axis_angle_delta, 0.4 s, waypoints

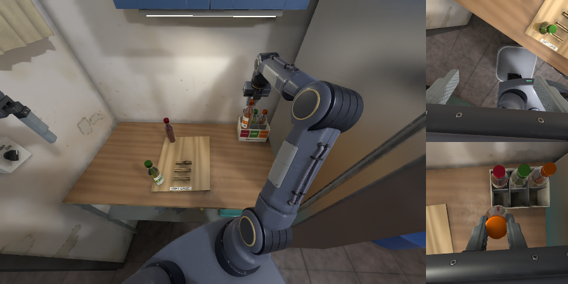R 530 -473 303, 31 -14 -94, -43 -90 -1, 25. L 404 268 474, 0 0 -100, 0 -100 0, 110. Base. Head -25 48. Camera 44 -34 706, 60 -28 -75, -42 -91 0

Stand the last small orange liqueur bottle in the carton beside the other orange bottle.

right position: -2.0 -12.8 -1.0; rotation: -0.04 -0.01 -1.00 6.5; gripper: 0.0
left position: 0.0 0.0 0.0; rotation: -0.62 -0.78 0.06 0.1
base: 0.0 0.0 0.0
